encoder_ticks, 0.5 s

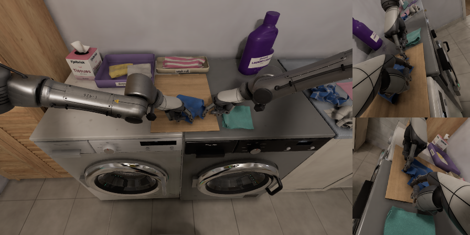R joints 96 62 -121 114 99 -11 -11, 601 -184 17, 0 0 -100, 37 93 0, 0, tips 27 85 102, 32 118 131, 6 43 71, -11 41 63. L joints 74 48 -91 117 53 -37 34, 569 6 15, 0 -1 -100, -41 91 -1, 0, tips 27 -85 102, 31 -118 131, 6 -44 70, -11 -40 63. Torso joints 705. Base. Head 0 49. Camera 134 0 551, 66 0 -75, 0 -100 0
3135,2750,673,3340,3175,1924,1919,0,27,85,102,32,118,131,6,43,71,-11,41,63,2887,2592,1011,3375,2649,1629,2435,0,27,-85,102,31,-118,131,6,-44,70,-11,-40,63,705,0,0,2048,2048,2603

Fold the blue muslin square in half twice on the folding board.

3134,2746,675,3337,3174,1923,1921,0,28,85,103,31,117,131,6,42,70,-11,41,63,2885,2607,1008,3386,2652,1630,2428,0,27,-85,102,32,-118,131,6,-43,69,-11,-41,63,705,0,0,2048,2048,2603
